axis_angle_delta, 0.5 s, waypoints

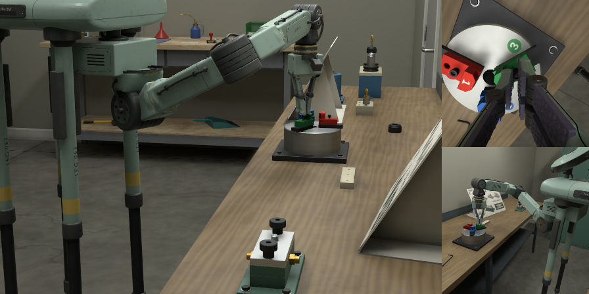R 586 273 138, 0 0 -100, -71 -70 0, 6. Base. Camera 1251 -1548 492, -44 87 -23, 89 45 -1

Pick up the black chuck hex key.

position: -0.1 0.4 0.5; rotation: 0.82 -0.06 -0.57 0.4; gripper: 1.8
base: 0.0 0.0 0.0
